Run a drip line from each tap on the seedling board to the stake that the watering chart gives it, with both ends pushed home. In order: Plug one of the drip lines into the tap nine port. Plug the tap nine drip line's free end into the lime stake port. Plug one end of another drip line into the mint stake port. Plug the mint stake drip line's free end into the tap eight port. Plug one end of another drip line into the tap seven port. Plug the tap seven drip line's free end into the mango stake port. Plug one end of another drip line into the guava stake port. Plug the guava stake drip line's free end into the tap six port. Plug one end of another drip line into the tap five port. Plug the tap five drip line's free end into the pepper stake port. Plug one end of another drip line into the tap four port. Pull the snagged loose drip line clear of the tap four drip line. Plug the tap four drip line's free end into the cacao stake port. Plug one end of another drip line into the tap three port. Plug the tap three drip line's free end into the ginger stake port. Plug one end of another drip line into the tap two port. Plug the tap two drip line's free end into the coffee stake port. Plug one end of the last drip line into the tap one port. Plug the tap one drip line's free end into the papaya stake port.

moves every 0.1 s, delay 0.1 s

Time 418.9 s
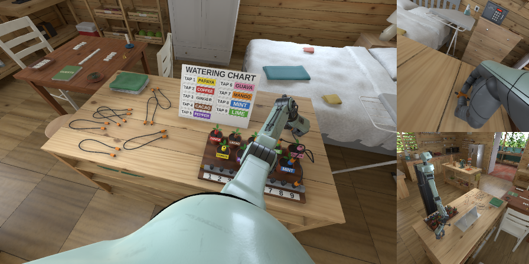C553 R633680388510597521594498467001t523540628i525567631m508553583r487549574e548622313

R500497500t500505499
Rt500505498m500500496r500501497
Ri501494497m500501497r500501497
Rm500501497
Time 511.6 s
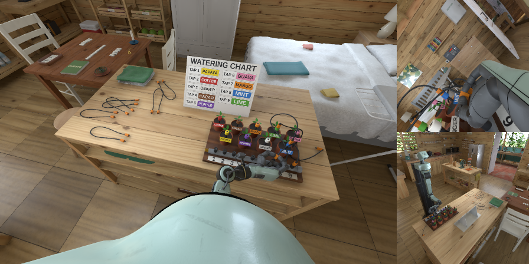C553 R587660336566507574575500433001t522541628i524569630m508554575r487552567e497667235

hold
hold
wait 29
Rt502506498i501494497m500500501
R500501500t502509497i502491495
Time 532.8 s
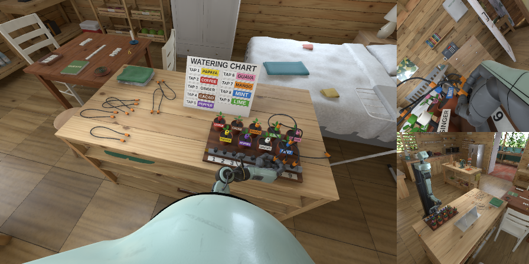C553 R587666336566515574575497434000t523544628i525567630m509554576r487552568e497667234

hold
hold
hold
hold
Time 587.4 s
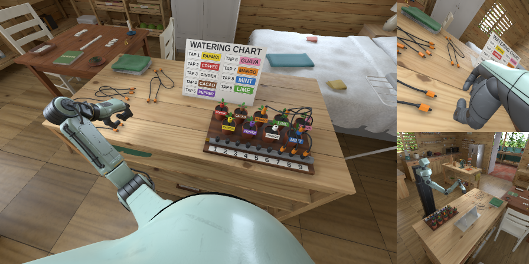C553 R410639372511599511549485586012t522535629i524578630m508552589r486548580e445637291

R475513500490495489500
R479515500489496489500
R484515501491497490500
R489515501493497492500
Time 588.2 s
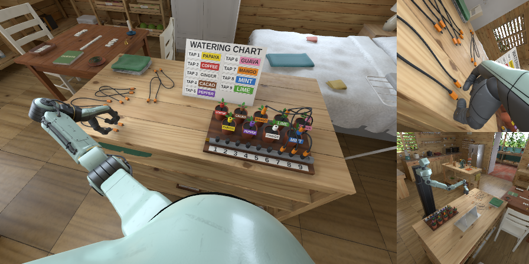C553 R396651372540591488536496593012t522535629i524578630m508552589r486548580e431617297

hold
hold
R501500500
R501501500
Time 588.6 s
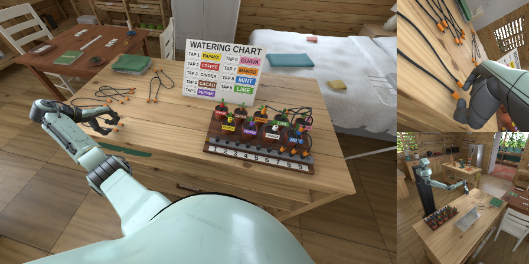C553 R396652372540591488536496593012t522535629i524578630m508552589r486548580e431618296

R501503500
R500504501500501500500
R500506501
R500506501
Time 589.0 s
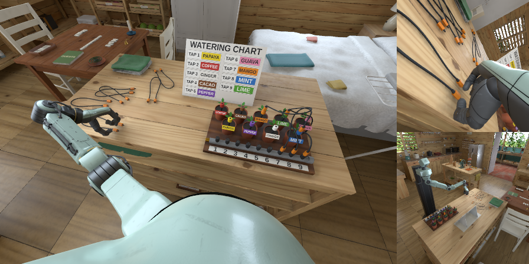C553 R396654372540591488536496593012t522535629i524578630m508552589r486548580e431618297

R500507500
R499506498
R498504495
R498503494
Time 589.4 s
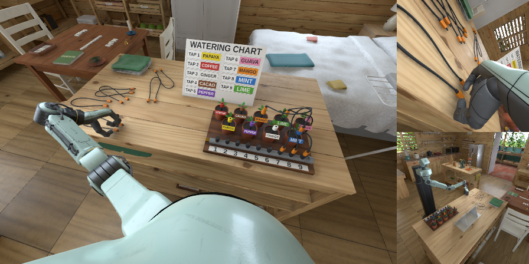C553 R396656372540591488536496593012t522535629i524578630m508552589r486548580e431618296

R499502495
R499502496
R499502497
hold
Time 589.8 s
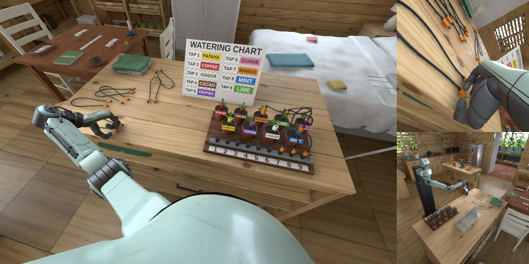C553 R395658370540591488536496593012t522535629i524578630m508552589r486548580e431619295

R500501499
hold
hold
hold
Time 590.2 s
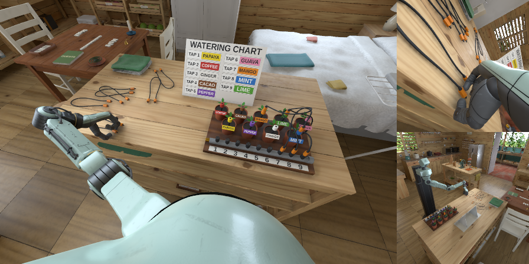C553 R395658369540591488536496593012t522535629i524579630m508552589r486548580e431620295

hold
R500500499499500500500
R500501498
hold
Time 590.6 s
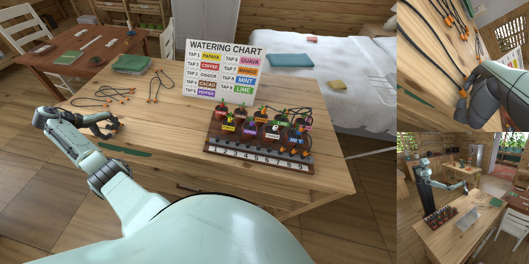C553 R395658369540591487536497593012t522535629i524579630m508552589r486548580e431620295

R500501499
R500501500
R500502500
hold
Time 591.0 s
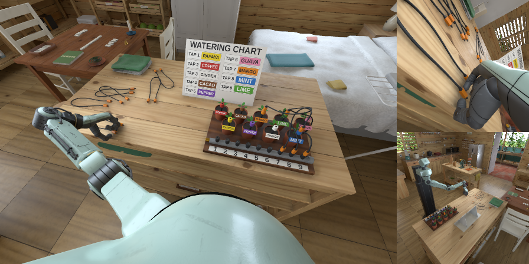C553 R395659369540591487536497593012t522535629i524579630m508552589r486548580e431620294

hold
hold
hold
hold
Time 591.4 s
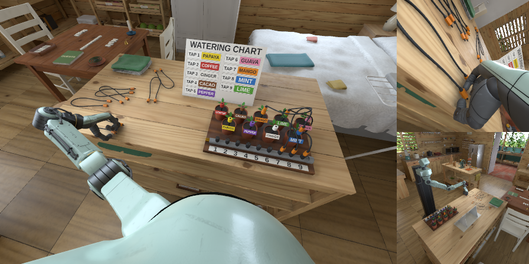C553 R394659369540591487536497593012t522535629i524578630m508552589r486548580e431620294

hold
R501501500
hold
R500502500
hold
R500501500
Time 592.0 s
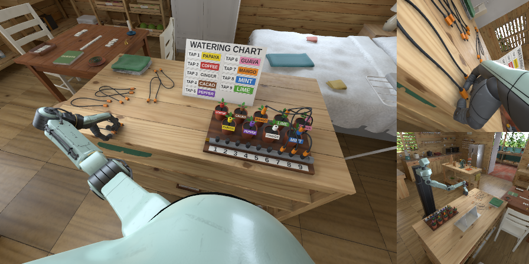C553 R395659369540591487536497593011t522535628i524578630m508552589r486548580e431620295

hold
hold
Ri499499501
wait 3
Rt500503500i500496500
Rt500505500i500495500
Ri501495500
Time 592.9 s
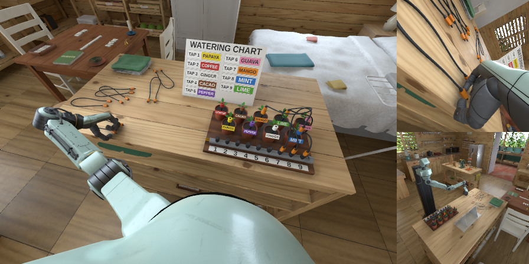C553 R394659369540591487536497593009t522536629i523576631m508552589r486548580e431620294

Ri501495500
Ri500495500
Rt500501500i500495500
Rt500499500i500500501
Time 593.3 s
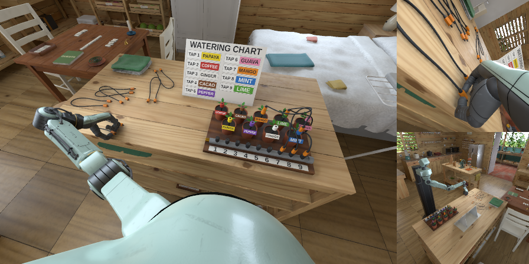C553 R394659369540591487536497593003t522539629i524571630m508552589r486548580e431620295

R500501499t500500499i500499499r500500499
Rt501503498i501497498m500500497r500500497
Rt501505498i501495498m500500496r500500496
Rt501504498
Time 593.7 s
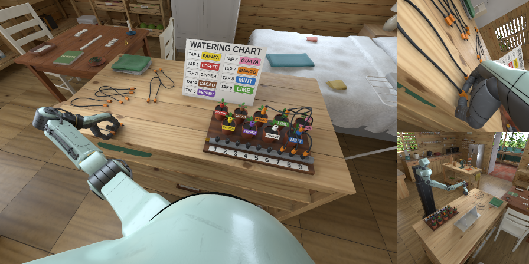C553 R395659369540591487536497593002t522539628i525570630m508553588r486549578e431620294

Rt500503499m500500496r500500497
Rt500501500i500498500m500500496r500500497
Rm500500496r500500497
R500499500t501504499i501497499m500500497r500501497
